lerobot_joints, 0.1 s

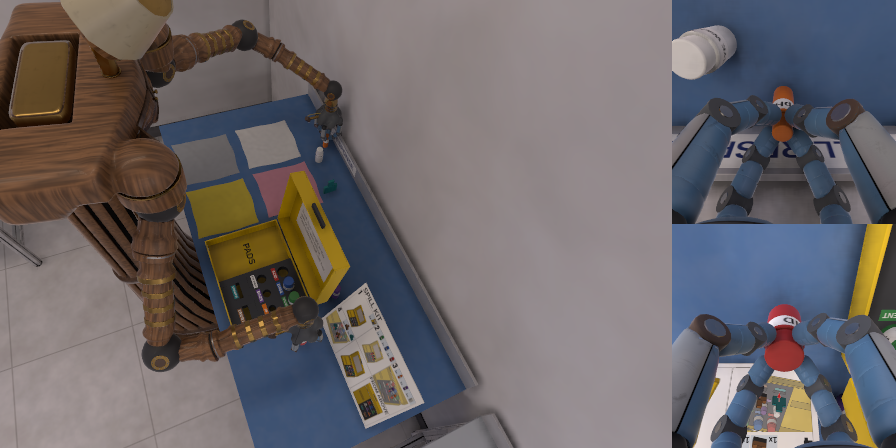R joints -67 -44 74 117 42 -99 -47, 419 -511 932, 1 0 -100, 58 81 0, 32, tips 0 -24 179, 25 0 178, 0 27 179, -27 0 179. L joints 51 75 -114 72 81 -63 -9, 731 420 902, 0 0 -100, -82 58 0, 14, tips 0 15 179, 17 0 178, 1 -18 179, -16 0 179. Torso joints 533. Base. Camera 289 -859 2392, 21 46 -86, 97 -24 11
{"right_j1.pos": -67.5, "right_j2.pos": -44.0, "right_j3.pos": 74.0, "right_j4.pos": 117.2, "right_j5.pos": 42.3, "right_j6.pos": -98.6, "right_j7.pos": -47.1, "right_grip.pos": 16, "right_thumb_x.pos": 0.0, "right_thumb_y.pos": -24.0, "right_thumb_z.pos": 178.9, "right_index_x.pos": 24.7, "right_index_y.pos": 0.0, "right_index_z.pos": 178.4, "right_middle_x.pos": 0.0, "right_middle_y.pos": 27.1, "right_middle_z.pos": 179.0, "right_ring_x.pos": -26.7, "right_ring_y.pos": 0.1, "right_ring_z.pos": 178.5, "left_j1.pos": 50.7, "left_j2.pos": 74.7, "left_j3.pos": -113.6, "left_j4.pos": 72.0, "left_j5.pos": 81.5, "left_j6.pos": -63.1, "left_j7.pos": -8.7, "left_grip.pos": 7, "left_thumb_x.pos": 0.0, "left_thumb_y.pos": 15.4, "left_thumb_z.pos": 178.8, "left_index_x.pos": 17.3, "left_index_y.pos": 0.1, "left_index_z.pos": 178.4, "left_middle_x.pos": 0.6, "left_middle_y.pos": -17.7, "left_middle_z.pos": 179.1, "left_ring_x.pos": -16.1, "left_ring_y.pos": -0.2, "left_ring_z.pos": 178.8, "t1.pos": 533.3, "forward.pos": 0.0, "left.pos": 0.0, "turn_left.pos": 0.0}

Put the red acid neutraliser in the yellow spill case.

{"right_j1.pos": -68.5, "right_j2.pos": -46.9, "right_j3.pos": 75.1, "right_j4.pos": 122.0, "right_j5.pos": 45.9, "right_j6.pos": -101.4, "right_j7.pos": -42.8, "right_grip.pos": 9, "right_thumb_x.pos": 0.0, "right_thumb_y.pos": -10.0, "right_thumb_z.pos": 171.9, "right_index_x.pos": 7.7, "right_index_y.pos": 0.0, "right_index_z.pos": 169.4, "right_middle_x.pos": 0.0, "right_middle_y.pos": 7.1, "right_middle_z.pos": 169.0, "right_ring_x.pos": -7.7, "right_ring_y.pos": 0.1, "right_ring_z.pos": 168.5, "left_j1.pos": 50.7, "left_j2.pos": 74.7, "left_j3.pos": -113.6, "left_j4.pos": 72.0, "left_j5.pos": 81.4, "left_j6.pos": -63.1, "left_j7.pos": -8.6, "left_grip.pos": 0, "left_thumb_x.pos": 0.0, "left_thumb_y.pos": -0.5, "left_thumb_z.pos": 169.5, "left_index_x.pos": -3.6, "left_index_y.pos": 0.1, "left_index_z.pos": 166.4, "left_middle_x.pos": 0.4, "left_middle_y.pos": 5.3, "left_middle_z.pos": 164.8, "left_ring_x.pos": 5.9, "left_ring_y.pos": 0.8, "left_ring_z.pos": 165.8, "t1.pos": 533.5, "forward.pos": 0.0, "left.pos": 0.0, "turn_left.pos": 0.0}
